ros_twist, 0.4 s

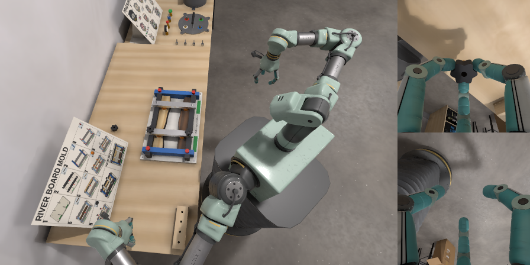R 334 -353 170, 0 0 -100, -29 -96 0, 64, tips 0 -40 147, 35 20 147, -35 20 146. L 193 602 63, 0 0 -100, 56 -83 0, 28, tips 0 22 146, 19 -11 146, -18 -11 146. Base. Camera 6 358 1002, 34 -27 -90, -65 -76 -1

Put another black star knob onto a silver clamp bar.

right_twist: {linear: {x: 0.000, y: 0.000, z: 0.000}, angular: {x: 0.00, y: 0.00, z: 0.00}}
right_gripper: {position: 0.064}
right_thumb: {thumb_x: 0.000, thumb_y: 0.000, thumb_z: 0.000}
right_index: {index_x: 0.000, index_y: 0.000, index_z: 0.000}
right_middle: {middle_x: 0.000, middle_y: 0.000, middle_z: 0.000}
left_twist: {linear: {x: 0.092, y: -0.126, z: 0.060}, angular: {x: 0.00, y: 0.00, z: 0.72}}
left_gripper: {position: 0.013}
left_thumb: {thumb_x: 0.000, thumb_y: 0.000, thumb_z: 0.000}
left_index: {index_x: 0.000, index_y: 0.000, index_z: 0.000}
left_middle: {middle_x: 0.000, middle_y: 0.000, middle_z: 0.000}
cmd_vel: {linear: {x: 0.000, y: 0.000}, angular: {z: 0.000}}
